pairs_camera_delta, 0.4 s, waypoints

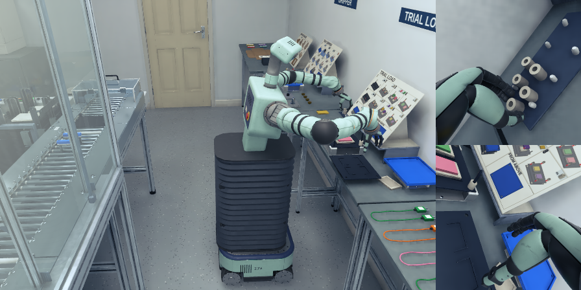R 689 11 1508, 2 88 47, 84 -27 47, 78, tips 13 -6 104, 18 85 105, 4 84 105. L 837 -237 2212, 3 88 47, -99 -4 14, 28, tips 13 -19 105, 18 -60 106, 3 -60 106. Base. Camera 877, -3 -88 -47

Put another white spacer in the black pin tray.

R: position x=+0 y=+0 z=+0 grip=-1 thumb thumb_x=+0 thumb_y=+0 thumb_z=+0 index index_x=+0 index_y=+0 index_z=+0 middle middle_x=+0 middle_y=+0 middle_z=+0 | L: position x=+0 y=+0 z=+0 grip=-15 thumb thumb_x=+0 thumb_y=-9 thumb_z=+0 index index_x=+0 index_y=+9 index_z=+0 middle middle_x=+0 middle_y=+8 middle_z=+0 | base forward=+0 left=+0 turn_left=+0.0
